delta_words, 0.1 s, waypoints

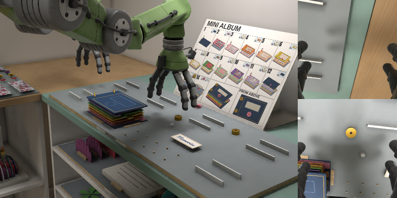R 69 394 1170, -1 100 -1, 68 0 -74, 126, tips 19 -72 146, 18 72 147, -18 72 147, -18 -72 147. L -210 389 1538, 0 100 0, -68 0 74, 122, tips 18 69 147, 18 -69 147, -18 -69 147, -18 69 147. Base. Camera 1277, 0 32 95, 100 -1 0

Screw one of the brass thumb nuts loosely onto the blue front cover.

R right 11 down 13 near 2 tipright 1t500500500i500500500m500499500r500501500 L down 1 close 1t500500500i500501500m500500500r500499500 B500500500
